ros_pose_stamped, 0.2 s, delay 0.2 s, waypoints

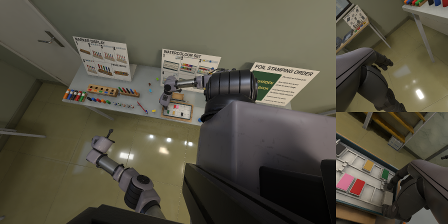R 246 -385 26, 4 -5 -100, 19 98 -4, 22, tips 14 21 124, 22 69 125, 5 45 63, -12 43 56, -28 40 51. L 622 -23 60, 0 0 -100, -100 0 0, 96, tips 15 12 123, 26 -105 124, 5 -106 125, -16 -106 122, -40 -102 103. Base. Camera 170 -51 888, 6 -31 -95, -98 -19 0
right_pose: {position: {x: 0.2465, y: -0.3853, z: 0.0262}, orientation: {x: 0.096, y: 0.995, z: -0.024, w: 0.021}}
right_gripper: {position: 0.0218}
right_thumb: {thumb_x: 0.0142, thumb_y: 0.0206, thumb_z: 0.1240}
right_index: {index_x: 0.0225, index_y: 0.0695, index_z: 0.1255}
right_middle: {middle_x: 0.0050, middle_y: 0.0452, middle_z: 0.0626}
right_ring: {ring_x: -0.0118, ring_y: 0.0430, ring_z: 0.0561}
right_little: {little_x: -0.0277, little_y: 0.0400, little_z: 0.0506}
left_pose: {position: {x: 0.6224, y: -0.0232, z: 0.0599}, orientation: {x: -0.707, y: 0.707, z: 0.000, w: 0.000}}
left_gripper: {position: 0.0960}
left_thumb: {thumb_x: 0.0150, thumb_y: 0.0120, thumb_z: 0.1231}
left_index: {index_x: 0.0259, index_y: -0.1054, index_z: 0.1244}
left_middle: {middle_x: 0.0050, middle_y: -0.1062, middle_z: 0.1253}
left_ring: {ring_x: -0.0161, ring_y: -0.1063, ring_z: 0.1217}
left_little: {little_x: -0.0397, little_y: -0.1020, little_z: 0.1032}
base: {forward: 0.0000, left: 0.0000, turn_left: 0.000}

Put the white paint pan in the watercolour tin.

right_pose: {position: {x: 0.2468, y: -0.3856, z: 0.0296}, orientation: {x: 0.094, y: 0.995, z: -0.026, w: 0.028}}
right_gripper: {position: 0.0233}
right_thumb: {thumb_x: 0.0146, thumb_y: 0.0187, thumb_z: 0.1242}
right_index: {index_x: 0.0222, index_y: 0.0696, index_z: 0.1254}
right_middle: {middle_x: 0.0050, middle_y: 0.0444, middle_z: 0.0634}
right_ring: {ring_x: -0.0116, ring_y: 0.0422, ring_z: 0.0560}
right_little: {little_x: -0.0273, little_y: 0.0393, little_z: 0.0515}
left_pose: {position: {x: 0.6220, y: -0.0232, z: 0.0604}, orientation: {x: -0.707, y: 0.707, z: 0.000, w: 0.000}}
base: {forward: -0.0002, left: -0.0003, turn_left: 0.000}
